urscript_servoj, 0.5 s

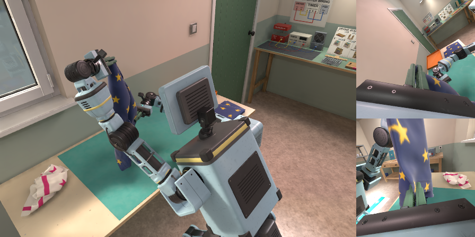R joints 120 8 -65 51 -29 75 -75, 590 85 270, -37 93 -8, 93 37 4, 5. L joints 160 14 -5 32 80 -101 99, 534 191 676, 32 -93 -17, -55 -4 -83, 5. Torso joints 293. Base. Camera -377 746 1091, 56 -59 -58, -74 -68 -2
servoj([2.0930, 0.1430, -1.1376, 0.8823, -0.5019, 1.3092, -1.3088]) # right
rq_move(244) # right
servoj([2.7949, 0.2427, -0.0833, 0.5576, 1.3971, -1.7576, 1.7203]) # left
rq_move(243) # left
set_torso([0.293])
set_base([0.000, 0.000, 0.0000])

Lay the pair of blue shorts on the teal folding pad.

servoj([2.2011, 0.3845, -1.2007, 1.1858, -0.6478, 1.1580, -1.1603]) # right
rq_move(239) # right
servoj([2.7601, 0.2524, -0.0948, 0.6400, 1.3736, -1.7392, 1.7697]) # left
rq_move(255) # left
